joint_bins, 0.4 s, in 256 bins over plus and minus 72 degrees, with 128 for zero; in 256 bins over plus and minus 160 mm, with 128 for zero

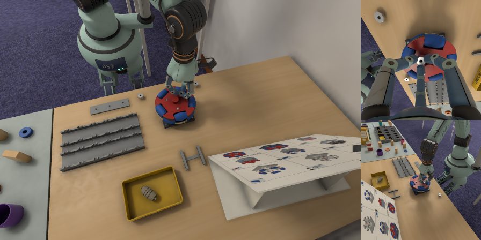R joints -36 25 94 -7 54 72, 406 299 98, -1 0 -100, 85 -53 0, 15, tips 0 -16 146, 13 8 147, -14 8 146. Torso joints 212. Base. Camera 791 215 572, -49 11 -86, 17 98 3

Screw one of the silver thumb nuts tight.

128 128 128 129 128 219 0 128 132 126 125 123 125 131 126 126 128 128 128 128
